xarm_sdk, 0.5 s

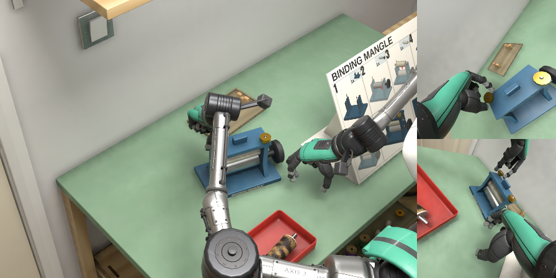R 434 18 883, 0 1 -100, 96 29 0, 59, tips 15 10 124, 24 84 126, 6 84 125, -10 40 66, -21 39 60. L 639 140 955, 0 0 -100, -90 43 0, 6, tips -2 -32 125, 31 -61 126, 7 -44 70, -10 -40 63, -22 -40 57. Base. Camera -108 850 1967, 52 -49 -70, -68 -74 1
right.set_servo_cartesian([434.0, 17.5, 883.1, 179.9, -0.3, 107.1])
right.set_gripper_position(523)
right.move_thumb(15.1, 9.7, 124.1)
right.move_index(23.9, 83.7, 125.6)
right.move_middle(6.4, 83.9, 125.1)
right.move_ring(-9.9, 40.4, 66.2)
right.move_little(-21.0, 39.0, 59.5)
left.set_servo_cartesian([639.2, 139.6, 954.8, -180.0, 0.0, -115.7])
left.set_gripper_position(53)
left.move_thumb(-2.0, -31.6, 124.6)
left.move_index(31.3, -61.4, 125.7)
left.move_middle(6.8, -43.7, 69.9)
left.move_ring(-10.1, -40.2, 63.3)
left.move_little(-21.5, -40.1, 57.2)
base.move(0.0, 0.0, 0.0)

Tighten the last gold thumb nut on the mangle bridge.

right.set_servo_cartesian([434.0, 17.6, 883.2, 179.9, -0.3, 107.1])
right.set_gripper_position(526)
right.move_thumb(15.1, 10.3, 124.1)
right.move_index(23.9, 83.0, 125.6)
right.move_middle(6.4, 83.2, 125.1)
right.move_ring(-9.9, 40.5, 65.8)
right.move_little(-20.8, 39.0, 59.6)
left.set_servo_cartesian([639.0, 139.5, 955.2, -179.9, 0.0, -115.8])
left.set_gripper_position(77)
left.move_thumb(16.9, -32.0, 123.3)
left.move_index(15.6, -61.1, 124.4)
left.move_middle(6.8, -43.7, 70.1)
left.move_ring(-10.1, -40.2, 62.5)
left.move_little(-21.3, -40.2, 56.8)
base.move(0.2, 0.1, 0.0)
